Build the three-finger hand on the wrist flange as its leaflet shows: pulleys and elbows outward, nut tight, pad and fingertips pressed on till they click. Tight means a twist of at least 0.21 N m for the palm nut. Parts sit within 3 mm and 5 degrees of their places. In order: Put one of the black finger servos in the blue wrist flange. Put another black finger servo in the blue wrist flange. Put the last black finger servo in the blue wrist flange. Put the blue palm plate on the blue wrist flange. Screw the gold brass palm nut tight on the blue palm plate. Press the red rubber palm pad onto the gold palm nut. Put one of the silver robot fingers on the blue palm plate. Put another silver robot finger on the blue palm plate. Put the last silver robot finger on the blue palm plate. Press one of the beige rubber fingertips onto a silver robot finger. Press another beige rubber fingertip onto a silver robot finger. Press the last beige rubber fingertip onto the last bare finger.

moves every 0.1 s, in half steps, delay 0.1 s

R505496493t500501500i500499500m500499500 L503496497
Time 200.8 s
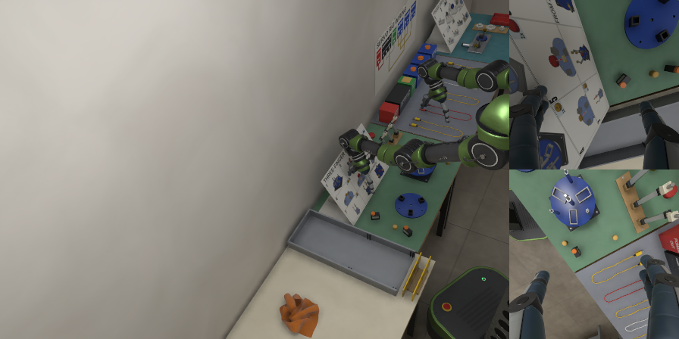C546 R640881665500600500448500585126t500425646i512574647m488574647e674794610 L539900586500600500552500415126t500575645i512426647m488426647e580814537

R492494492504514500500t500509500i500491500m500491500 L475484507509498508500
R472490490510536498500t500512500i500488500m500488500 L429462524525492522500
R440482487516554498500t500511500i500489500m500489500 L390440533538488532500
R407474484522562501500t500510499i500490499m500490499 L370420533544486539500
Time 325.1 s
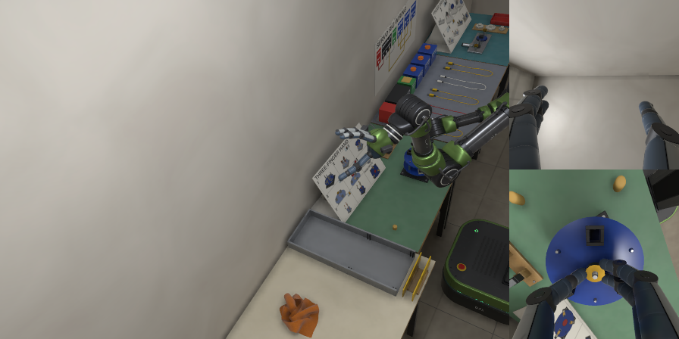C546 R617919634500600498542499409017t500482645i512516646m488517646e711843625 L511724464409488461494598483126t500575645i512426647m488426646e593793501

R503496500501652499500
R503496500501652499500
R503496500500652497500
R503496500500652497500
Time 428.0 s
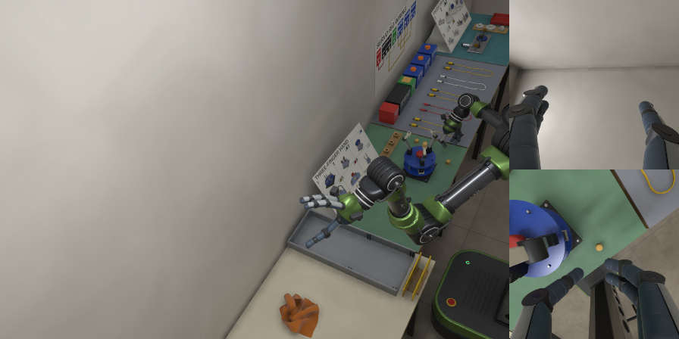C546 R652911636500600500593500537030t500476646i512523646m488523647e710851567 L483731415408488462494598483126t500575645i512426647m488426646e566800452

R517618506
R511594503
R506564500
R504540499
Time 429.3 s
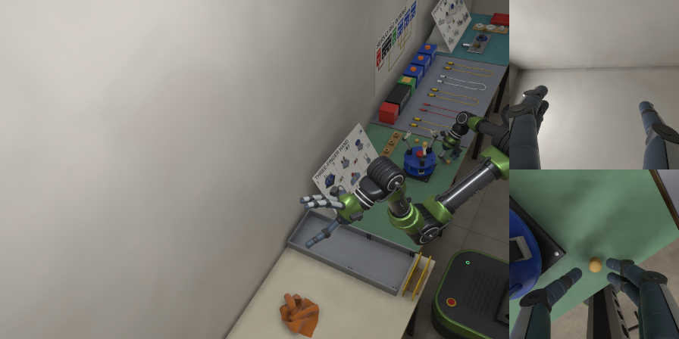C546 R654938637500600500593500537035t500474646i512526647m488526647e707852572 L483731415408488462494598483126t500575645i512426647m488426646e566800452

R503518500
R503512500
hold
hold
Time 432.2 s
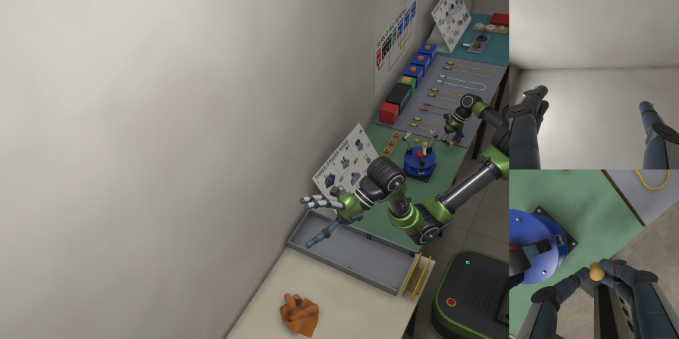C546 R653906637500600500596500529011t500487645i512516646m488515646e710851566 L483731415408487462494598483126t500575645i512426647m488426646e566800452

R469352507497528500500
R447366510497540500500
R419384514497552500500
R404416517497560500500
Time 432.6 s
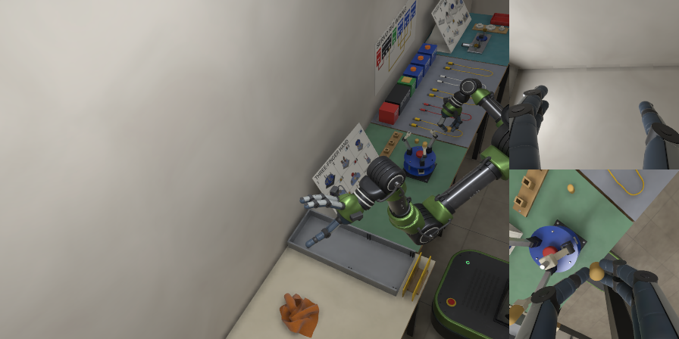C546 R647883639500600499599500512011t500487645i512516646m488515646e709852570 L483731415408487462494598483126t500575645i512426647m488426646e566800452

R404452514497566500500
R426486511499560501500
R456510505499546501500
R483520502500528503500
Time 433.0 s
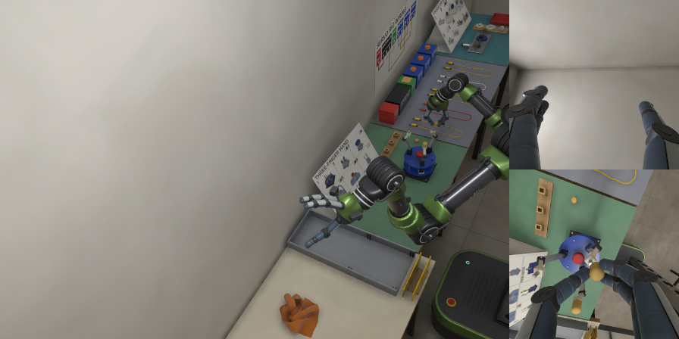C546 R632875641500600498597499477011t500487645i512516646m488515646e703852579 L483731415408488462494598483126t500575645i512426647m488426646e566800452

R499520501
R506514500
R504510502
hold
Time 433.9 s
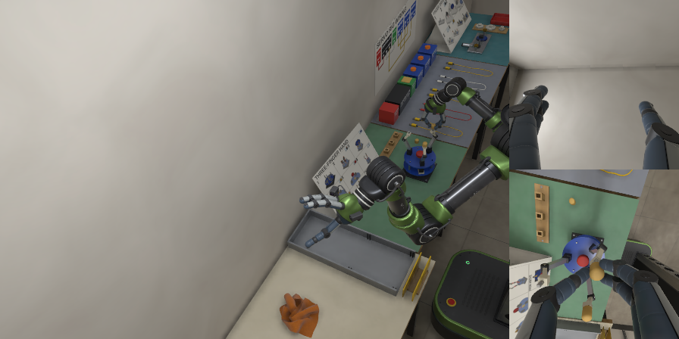C546 R630879641499600498595500469011t500487645i512516646m488515646e704852578 L483731415408488462494598483126t500575645i512426647m488426646e566800452

R503504500
R503508500499502499500
R503510500
R503512500
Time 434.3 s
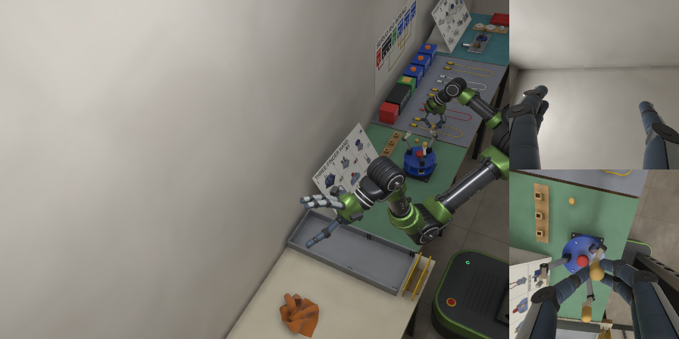C546 R631880641499600498595500469011t500487645i512516646m488515646e704852578 L483731415408487462494598483126t500575645i512426647m488426646e566800452

R503512500
hold
hold
hold
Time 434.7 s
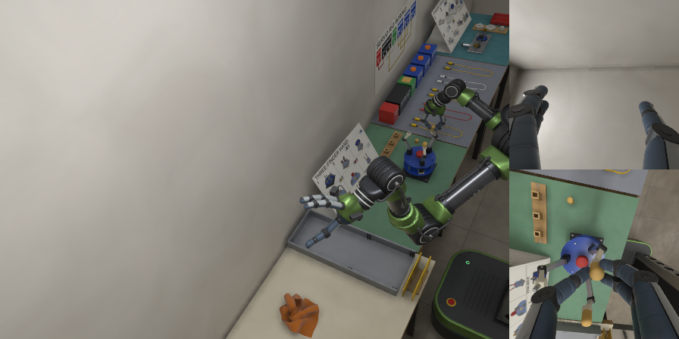C546 R631881641500600497595499468011t500487645i512516646m488515646e704852577 L483731415408488462494598483126t500575645i512426647m488426646e566800452

hold
R503506500t500513494i500488495m500489495
R503512500t500516492i500485494m500486494
R503518500
R503518500t500513494i500487495m500489496
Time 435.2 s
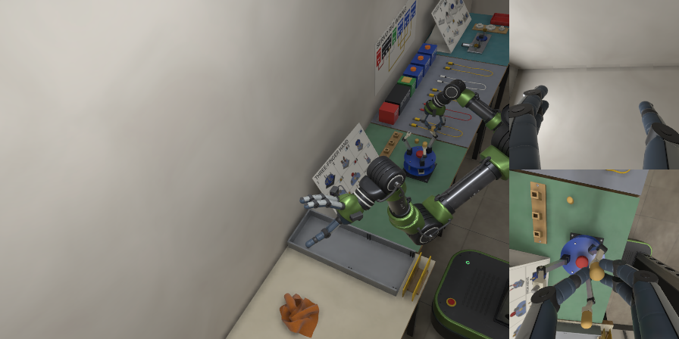C546 R630882641500600497595499468010t500487645i512515646m488514646e704852577 L483731415408488462494598483126t500575645i512426647m488426646e566800452

Rt500510496i500489496m500491497
Rt500512496i500488496m500490496
R503504500t500514495i500487496m500488496
R503502500t500515494i500485495m500487495
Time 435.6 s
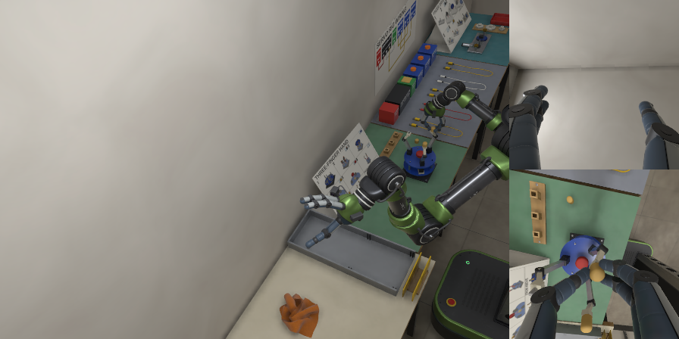C546 R630884641500600498595499468009t500488644i512515646m488514646e705852577 L483731415408488462494598483126t500575645i512426647m488426646e566800452

R503500500
R503498500i500485494
hold
hold
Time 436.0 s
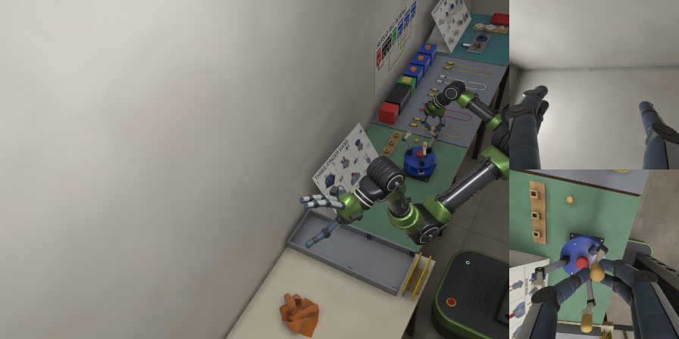C546 R630884641500600497595499468009t500488645i512515646m488514646e705852577 L483731415408488462494598483126t500575645i512426647m488426646e566800452

hold
Rt500508497i500492498m500493498
Rt500501500i500499500m500499500
Rt500499500i500501500m500501500
R504500502t500497500i500503500m500503500
Rt500496499i500503499m500504499
Rt500491500i500507500m500508500
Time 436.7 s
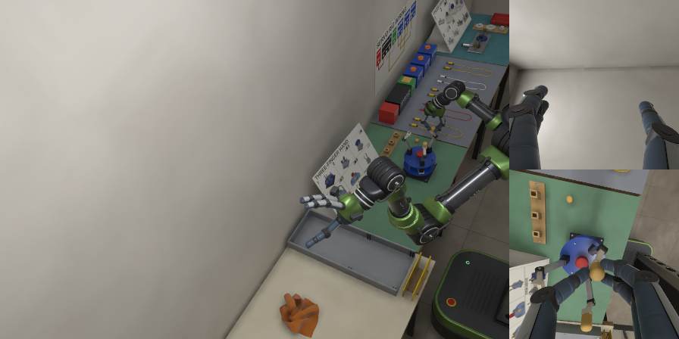C546 R630883641500600497595499468014t500486645i512518647m488516646e705852577 L483731415408487462494598483126t500575645i512426647m488426646e566800452

Rm500507500
Ri500503500m500504500
Rm500501500
Rt500499500
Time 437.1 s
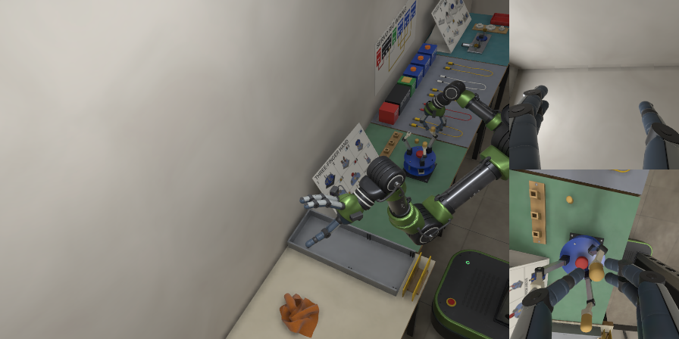C546 R631884641500600497595499468029t500477645i512523646m488523646e705852577 L483731415408488462494598483126t500575645i512426647m488426646e566800452

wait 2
R503460500
R501424507
R498412534501500501500
R497434562
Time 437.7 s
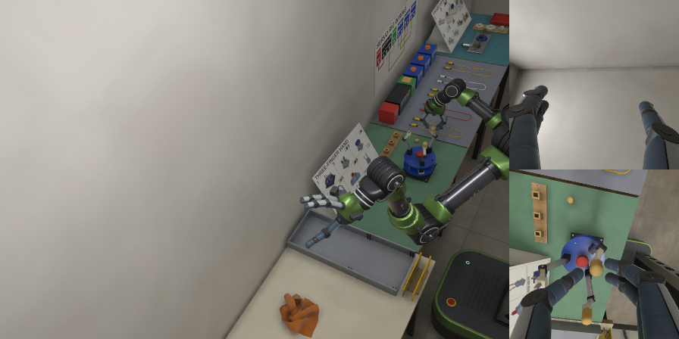C546 R630879641500600497595499468029t500476645i512523646m488523646e704852578 L483731415408487462494598483126t500575645i512426647m488426646e566800452

R493494585501500499500
R493554593
R493600590501498499500
R495620583
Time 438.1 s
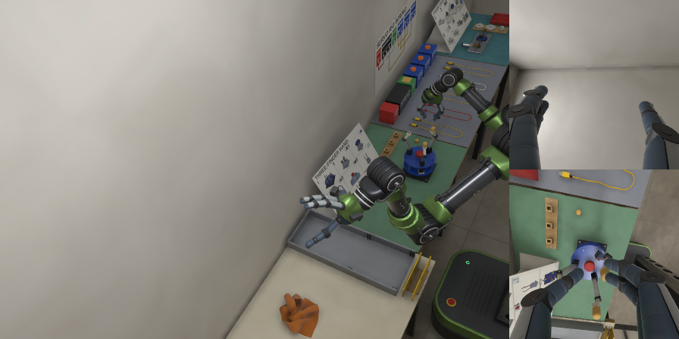C546 R629874653500600498595499468029t500476645i512523646m488523646e697851587 L483731415408488462494598483126t500575645i512426647m488426646e566800452

R495630578
R495636572504500502500
R494638570
R495640566
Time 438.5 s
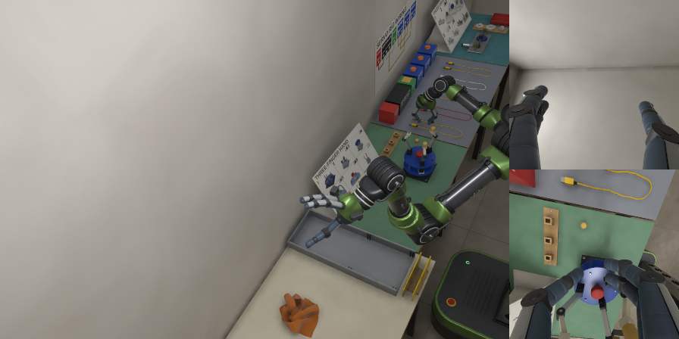C546 R627895666501600498595499469029t500476645i512523646m488523646e694850592 L483731415408488462494598483126t500575645i512426647m488426646e566800452

R497640565
R497636559
R499624550
R502604538
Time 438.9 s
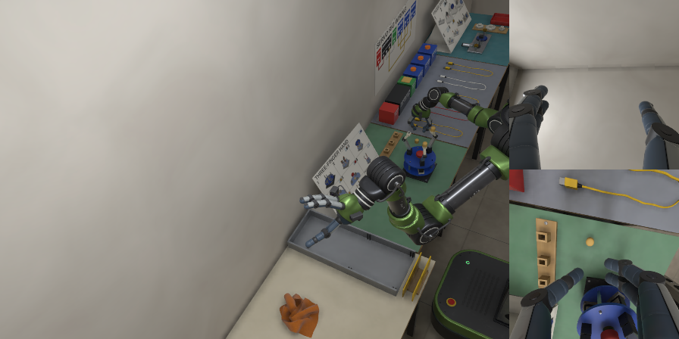C546 R626918677500600499595499469029t500476645i512523646m488523646e689847601 L483731415408488462494598483126t500575645i512426647m488426646e566800452

R503574521
R504546510
R503524503
hold
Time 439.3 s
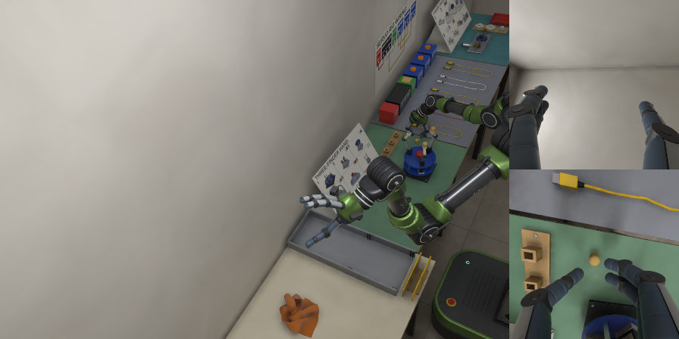C546 R626932682500600499595499469029t500476645i512523646m488523646e685844609 L483731415408488462494598483126t500575645i512426647m488426646e566800452

R503502500
hold
hold
R503522500501500501500t500496500i500503500m500503500
R500540500
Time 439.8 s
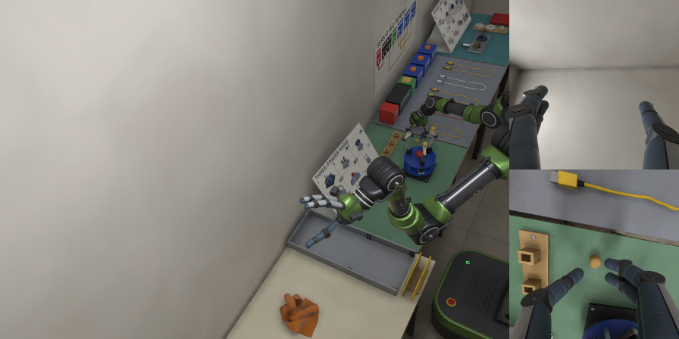C546 R626933682500600500595500469029t500476645i512523646m488523646e685844609 L483731415408488462494598483126t500575645i512426647m488426646e566800452

R501548499t500497500
R501540501
R503526500
R503516500
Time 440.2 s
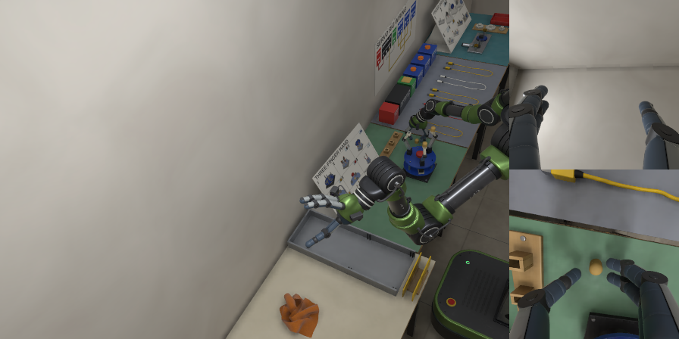C546 R626940682500600500595500469035t500473645i512526646m488525646e683842612 L483731415408488462494598483126t500575645i512426647m488426646e566800452

R503508500
R503506500
hold
hold
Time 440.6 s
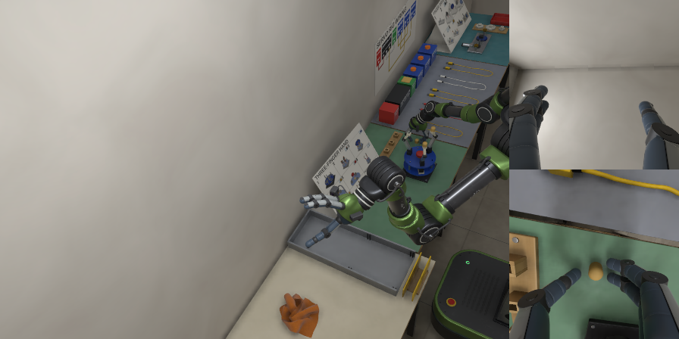C546 R626942682500600500595501469036t500473645i512526646m488526646e682841614 L483731415408488462494598483126t500575645i512426647m488426646e566800452

hold
hold
Rt500504500i500495500m500496500
hold
Rt500504500m500496500
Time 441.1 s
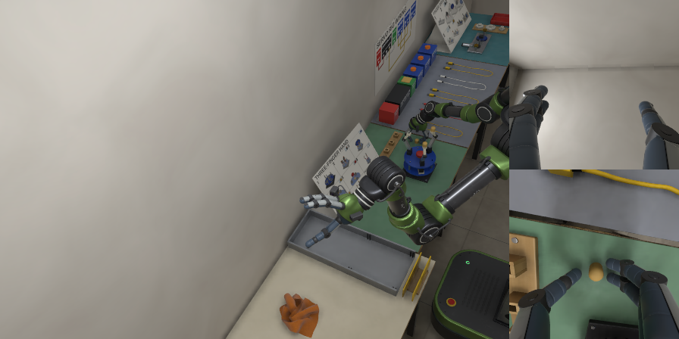C546 R626943682499600500595501469032t500474645i512524646m488524646e682841614 L483731415408488462494598483126t500575645i512426647m488426646e566800452

Rt500504500i500495500m500496500
Rt500504500i500495500m500496500
Rt500504500m500496500
Rt500504500i500495500m500496500
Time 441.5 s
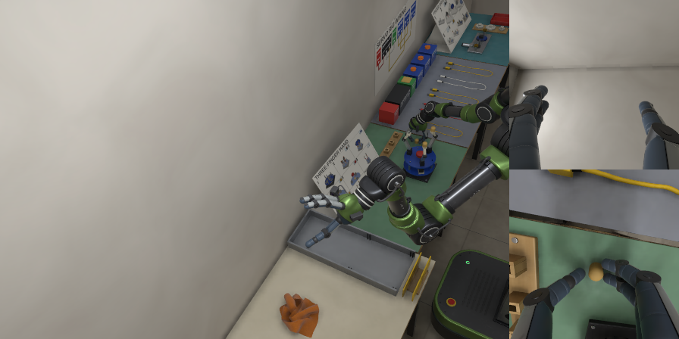C546 R626943682499600500595501469022t500479645i512518646m488519646e682841614 L483731415408488462494598483126t500575645i512426647m488426646e566800452

Rt500504500i500495500m500496500
Rt500504500m500496500
Rt500504500i500495500m500496500
Rt500499500i500499500m500496500
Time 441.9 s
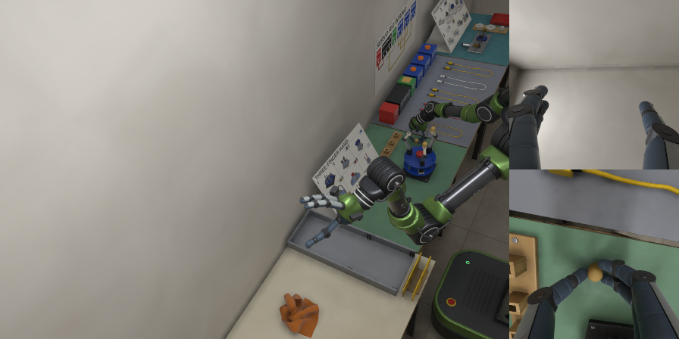C546 R626943682499600500595501469014t500483645i512514647m488515647e682841614 L483731415408488462494598483126t500575645i512426647m488426646e566800452

Rt500503499i500498499m500498499
Rt500507497i500495498m500496498
Rt500511496i500493497m500495497
Rt500508497i500494498m500495498
Rm500494498
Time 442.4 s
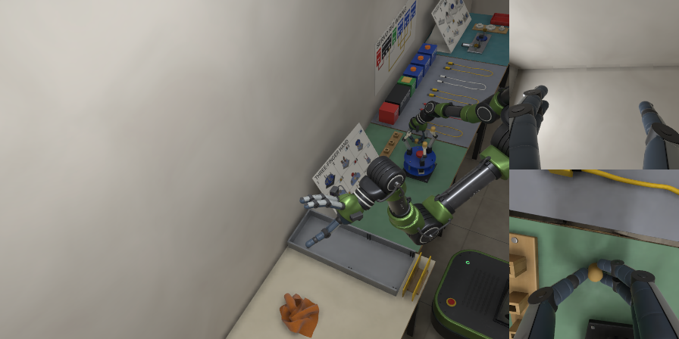C546 R626943682499600500595501469012t500485645i512513647m488515646e682841614 L483731415408488462494598483126t500575645i512426647m488426646e566800452

Ri500493498
hold
hold
R494454487501494499500t500508497i500493497m500493498
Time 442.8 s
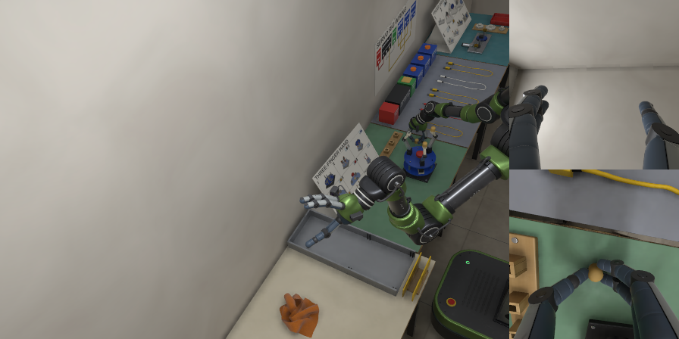C546 R626943682499600500595501469011t500485645i512513647m488515646e682841614 L483731415408487462494598483126t500575645i512426647m488426646e566800452

R486410475500490497500
R478374458500486497500
R474362448500486497500
R470360441499486496500
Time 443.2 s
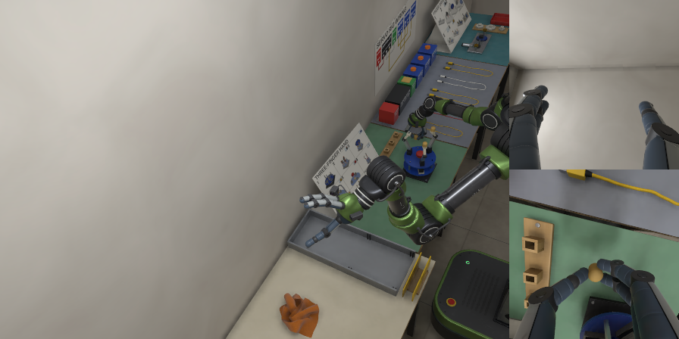C546 R623929678500600501597500474011t500485645i512513646m488514646e685845607 L483731415408487462494598483126t500575645i512426647m488426646e566800452

R468360438497486497500
R466362436497486497500
R466362433497486497500
R464364427497486497500
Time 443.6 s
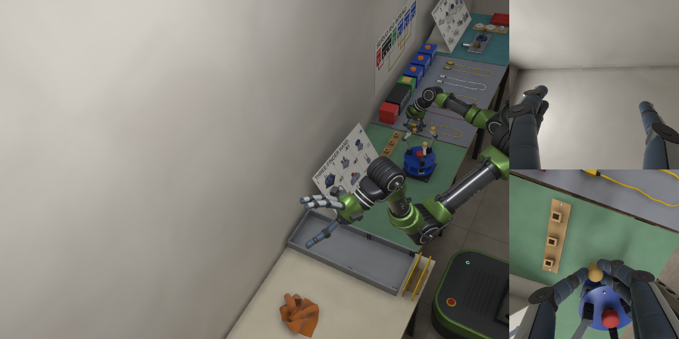C546 R617906668502600501598498482011t500485645i512513646m488514646e688848598 L483731415408487462494598483126t500575645i512426647m488426646e566800452

R463366426497486497500
R460368420497484497500
R457378417497482497500
R455404414497480497500
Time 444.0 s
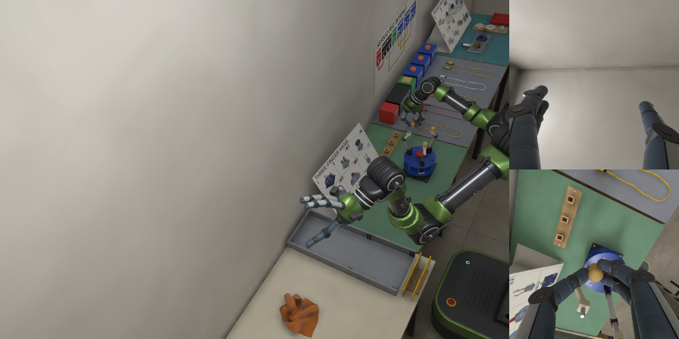C546 R611885655504600500599496490011t500485645i512513646m488514646e687848595 L483731415408487462494598483126t500575645i512426647m488426646e566800452

R456440419496480496500
R467482440497482497500
R482512465
R495522486499494499500
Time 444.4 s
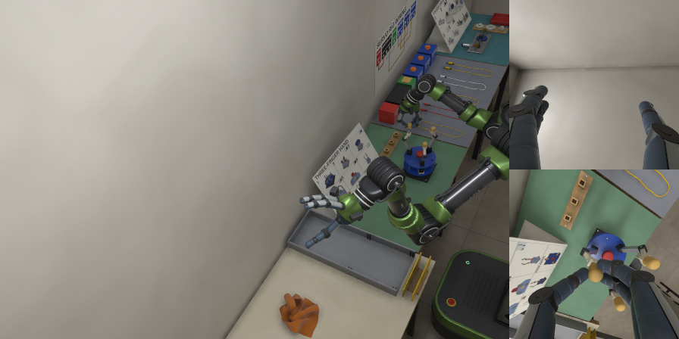C546 R604875643506600500600494501011t500485645i512513646m488514646e683848594 L483731415408488462494598483126t500575645i512426647m488426646e566800452

R502520496
R503512500
R504508502499500501500
hold
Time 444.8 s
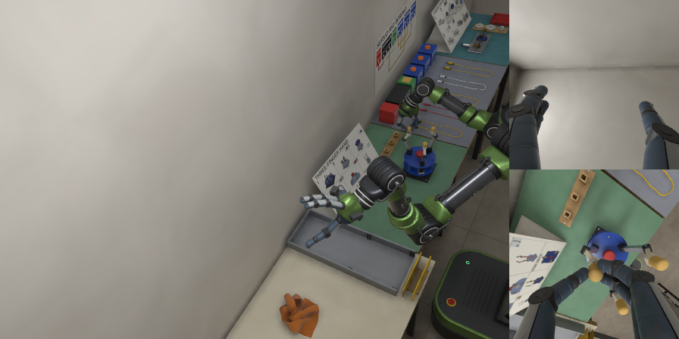C546 R603879642506600499600494503011t500485645i512513646m488514646e683848593 L483731415408487462494598483126t500575645i512426647m488426646e566800452

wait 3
R503500500
R503502500
R503506500
R504510502
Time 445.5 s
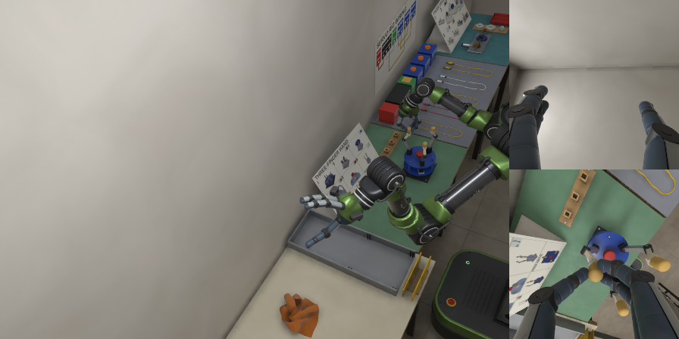C546 R603879642506600499600494503011t500485645i512513646m488514646e684848593 L483731415408488462494598483126t500575645i512426647m488426646e566800452

R504512502
R504512502
hold
R503504500
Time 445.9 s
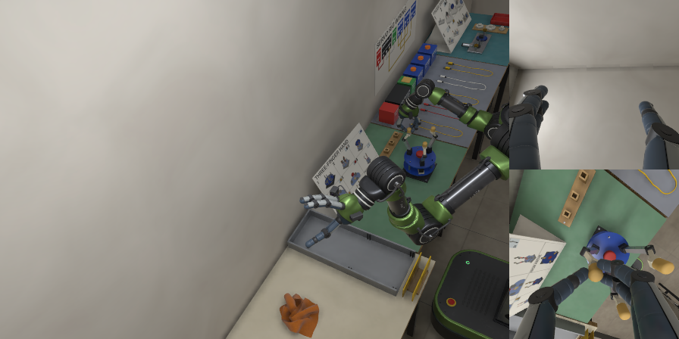C546 R603881642506600499600494503011t500485645i512513646m488514646e684848593 L483731415408488462494598483126t500575645i512426647m488426646e566800452

hold
hold
hold
R503506500
R504512502t500512495i500489495m500489495
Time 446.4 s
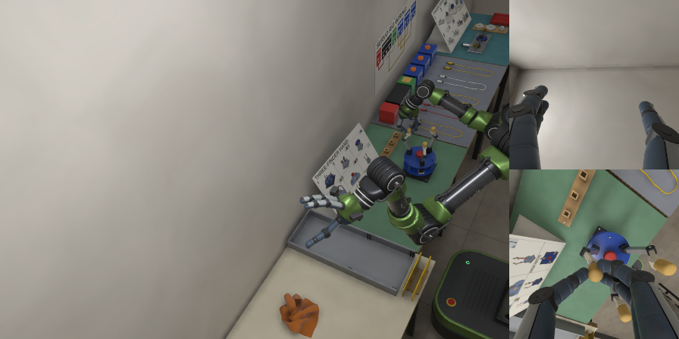C546 R603882642506600499600494503011t500485645i512513646m488514646e684848593 L483731415408488462494598483126t500575645i512426647m488426646e566800452

R504518502t500515493i500487494m500486494
R504518502i500487494
R503514500t500515494
Ri500488495
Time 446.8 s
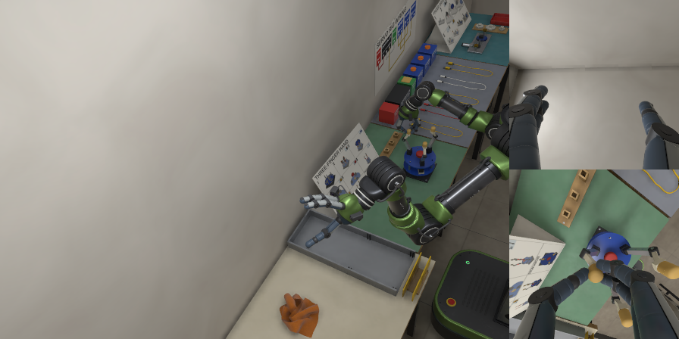C546 R603884642506600499600494503009t500486644i512511645m488514645e685848593 L483731415408487462494598483126t500575645i512426647m488426646e566800452

R503506500
R503502500
R504500502
hold
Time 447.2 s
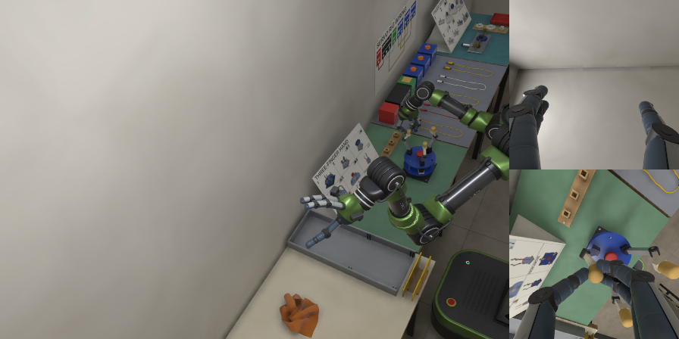C546 R603884642506600499600494503009t500486644i512511645m488514645e684848593 L483731415408488462494598483126t500575645i512426647m488426646e566800452

R504500499
R504500499
hold
hold
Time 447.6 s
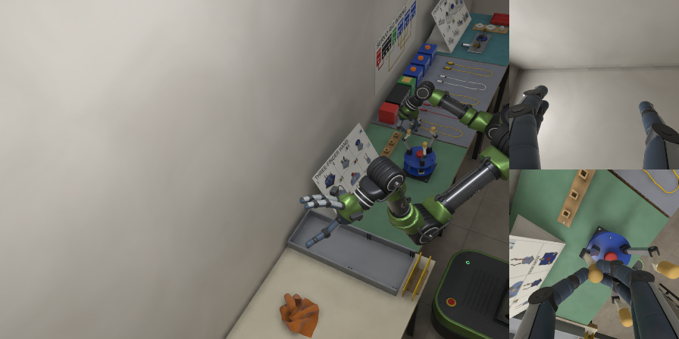C546 R603884642506600499600494503010t500486644i512511645m488514645e685848593 L483731415408488462494598483126t500575645i512426647m488426646e566800452

hold
Rt500511496i500491497m500490497
Rt500504499i500497499m500496499
Rt500499500i500501500m500501500
Rt500498500i500502500m500502500
Rt500497500i500503500m500503500
Rt500496500i500504500m500504500
Rt500493500i500509500m500506500
